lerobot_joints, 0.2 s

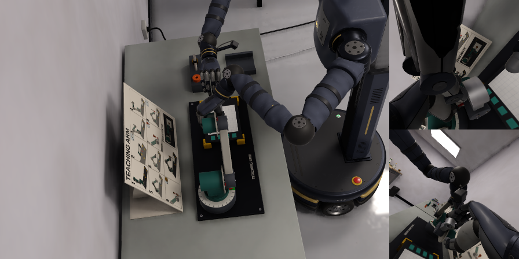R joints 95 14 -119 80 -134 -36 -133, 527 165 197, 0 76 -64, 0 64 76, 52, tips 15 13 124, 21 80 126, 4 80 125, -12 81 122, -28 82 109. L joints 85 51 -88 111 43 -90 52, 569 285 155, -1 44 -90, -100 -1 0, 4, tips 13 -27 122, 22 -50 125, 5 -42 121, -12 -47 122, -27 -57 109. Torso joints 679. Base. Camera 519 1337 1625, 6 -58 -81, -99 6 -12
{"right_j1.pos": 95.0, "right_j2.pos": 14.5, "right_j3.pos": -119.0, "right_j4.pos": 80.1, "right_j5.pos": -133.9, "right_j6.pos": -35.8, "right_j7.pos": -133.2, "right_grip.pos": 54, "right_thumb_x.pos": 15.1, "right_thumb_y.pos": 13.1, "right_thumb_z.pos": 124.2, "right_index_x.pos": 21.0, "right_index_y.pos": 80.2, "right_index_z.pos": 125.7, "right_middle_x.pos": 4.0, "right_middle_y.pos": 80.3, "right_middle_z.pos": 125.4, "right_ring_x.pos": -12.5, "right_ring_y.pos": 80.8, "right_ring_z.pos": 121.7, "right_little_x.pos": -27.6, "right_little_y.pos": 82.5, "right_little_z.pos": 108.9, "left_j1.pos": 85.3, "left_j2.pos": 51.1, "left_j3.pos": -88.0, "left_j4.pos": 111.1, "left_j5.pos": 42.6, "left_j6.pos": -90.0, "left_j7.pos": 51.8, "left_grip.pos": 4, "left_thumb_x.pos": 13.0, "left_thumb_y.pos": -27.1, "left_thumb_z.pos": 122.3, "left_index_x.pos": 22.0, "left_index_y.pos": -49.7, "left_index_z.pos": 125.4, "left_middle_x.pos": 5.1, "left_middle_y.pos": -42.2, "left_middle_z.pos": 120.9, "left_ring_x.pos": -12.5, "left_ring_y.pos": -46.6, "left_ring_z.pos": 121.9, "left_little_x.pos": -27.3, "left_little_y.pos": -56.9, "left_little_z.pos": 108.7, "t1.pos": 679.2, "forward.pos": 0.0, "left.pos": 0.0, "turn_left.pos": 0.0}

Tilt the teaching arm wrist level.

{"right_j1.pos": 92.4, "right_j2.pos": 12.9, "right_j3.pos": -118.2, "right_j4.pos": 78.2, "right_j5.pos": -134.0, "right_j6.pos": -35.6, "right_j7.pos": -134.9, "right_grip.pos": 54, "right_thumb_x.pos": 15.9, "right_thumb_y.pos": 12.7, "right_thumb_z.pos": 124.2, "right_index_x.pos": 21.6, "right_index_y.pos": 81.0, "right_index_z.pos": 125.1, "right_middle_x.pos": 4.0, "right_middle_y.pos": 79.9, "right_middle_z.pos": 125.3, "right_ring_x.pos": -12.5, "right_ring_y.pos": 80.5, "right_ring_z.pos": 121.8, "right_little_x.pos": -27.5, "right_little_y.pos": 82.7, "right_little_z.pos": 108.9, "left_j1.pos": 85.9, "left_j2.pos": 50.9, "left_j3.pos": -87.7, "left_j4.pos": 111.1, "left_j5.pos": 43.2, "left_j6.pos": -90.8, "left_j7.pos": 51.4, "left_grip.pos": 0, "left_thumb_x.pos": 17.2, "left_thumb_y.pos": -52.9, "left_thumb_z.pos": 114.0, "left_index_x.pos": 18.2, "left_index_y.pos": -28.8, "left_index_z.pos": 115.1, "left_middle_x.pos": 5.1, "left_middle_y.pos": -42.1, "left_middle_z.pos": 120.8, "left_ring_x.pos": -12.5, "left_ring_y.pos": -46.6, "left_ring_z.pos": 122.0, "left_little_x.pos": -26.9, "left_little_y.pos": -56.8, "left_little_z.pos": 108.7, "t1.pos": 679.8, "forward.pos": -0.1, "left.pos": 0.0, "turn_left.pos": 0.0}
